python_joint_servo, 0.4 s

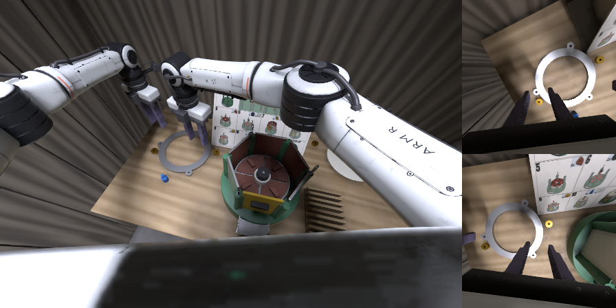R joints 87 -16 -100 42 -86 82 -90, 519 101 148, 0 0 -100, -54 -84 0, 48. L joints 84 23 -94 39 91 -82 -17, 634 280 133, 0 0 -100, -54 -84 0, 48. Torso joints 402. Base. Head -3 56. Camera 141 -4 598, 56 -3 -83, -5 -100 0
right.servo_j([1.517, -0.272, -1.738, 0.733, -1.492, 1.431, -1.566])
right.gripper.move(0.048)
left.servo_j([1.464, 0.399, -1.633, 0.677, 1.593, -1.425, -0.292])
left.gripper.move(0.048)
torso.move(0.402)
base.move(0.000, 0.000, 0.000)
head.move(-0.052, 0.977)

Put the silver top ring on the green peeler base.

right.servo_j([1.489, -0.277, -1.752, 0.721, -1.506, 1.405, -1.571])
head.move(-0.050, 0.976)
